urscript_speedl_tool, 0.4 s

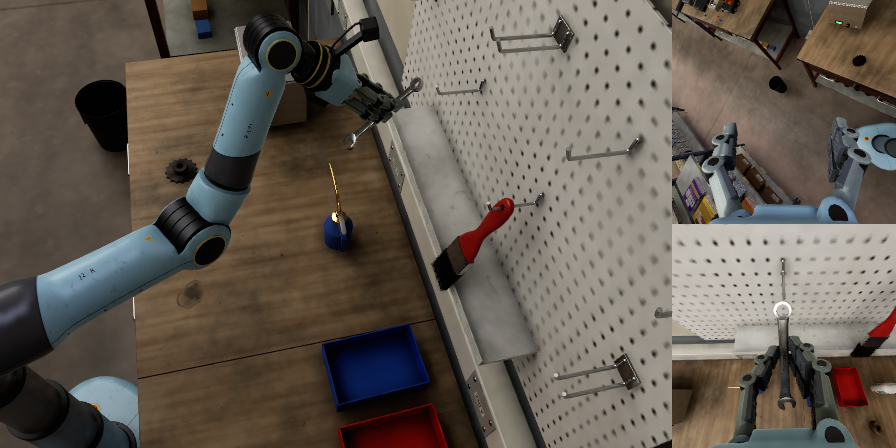R 108 663 653, 76 63 16, 22 -3 -97, 13. L -948 529 842, 13 77 63, 64 42 -64, 104. Camera 1344, 3 84 54, 100 -4 0

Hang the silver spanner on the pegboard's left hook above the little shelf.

speedl(in_tool([0.039, 0.003, 0.036, 0.00, -0.24, -0.01]), a=5) # right
rq_move(255) # right
speedl(in_tool([0.000, 0.000, 0.000, 0.00, 0.00, 0.00]), a=5) # left
rq_move(0) # left
